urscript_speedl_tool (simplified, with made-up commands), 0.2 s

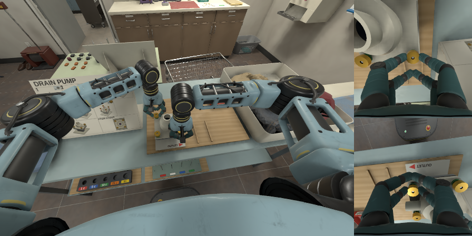R 16 466 242, 0 100 -1, -100 0 -5, 0, tips 19 -7 126, 19 3 125, -19 17 130, -19 -18 130. L -104 465 369, 0 100 0, -100 0 -5, 19, tips 19 17 130, 19 -18 131, -19 -5 126, -19 5 126. Base. Head -9 54. Camera 583, 0 81 58, 100 0 0

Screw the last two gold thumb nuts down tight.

right: speedl(in_tool([-0.009, -0.005, 0.004, -0.03, -0.02, -0.01]), a=5)
right: rq_move(255)
right: set_thumb([0.000, -0.005, 0.005])
right: set_index([0.000, 0.006, 0.004])
right: set_middle([0.000, 0.004, 0.006])
right: set_ring([0.000, 0.000, 0.000])
left: speedl(in_tool([-0.005, -0.004, -0.001, 0.00, 0.00, 0.01]), a=5)
left: rq_move(244)
left: set_thumb([0.001, 0.029, 0.020])
left: set_index([0.000, -0.039, 0.036])
left: set_middle([0.000, -0.022, 0.018])
left: set_ring([0.000, 0.026, 0.022])
set_base([0.000, 0.000, 0.00])
set_head([0.00, 0.00])
